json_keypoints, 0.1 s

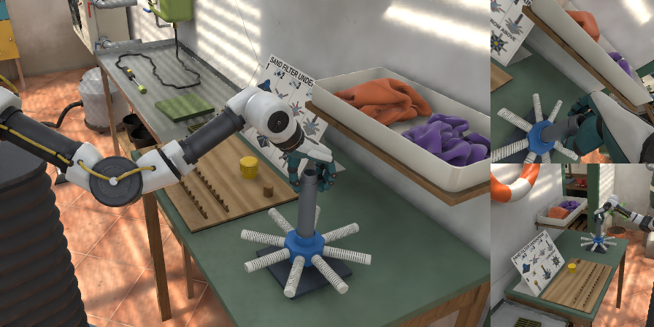R 527 -608 240, 0 -3 -100, 97 -26 1, 35, tips 15 21 124, 21 70 125, 3 71 126, -13 63 121, -28 65 109. Base. Camera -153 -1169 832, 56 64 -53, 75 -67 -1
{"arm": {"points": [527.7, -604.2, 359.4, 501.0, -601.2, 239.3, 553.8, -615.2, 239.7], "thumb": [15.3, 20.9, 124.5], "index": [21.1, 70.1, 125.5], "middle": [3.5, 71.0, 125.8], "ring": [-12.5, 62.8, 121.2], "little": [-28.0, 65.1, 109.4]}, "base": [0.0, 0.0, 0.000]}

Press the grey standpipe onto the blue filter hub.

{"arm": {"points": [527.6, -603.3, 361.2, 494.8, -598.7, 241.0, 560.2, -616.0, 241.5], "thumb": [15.3, 11.9, 124.5], "index": [20.1, 80.1, 125.5], "middle": [3.5, 80.0, 125.8], "ring": [-12.5, 75.8, 121.2], "little": [-28.0, 78.1, 109.4]}}
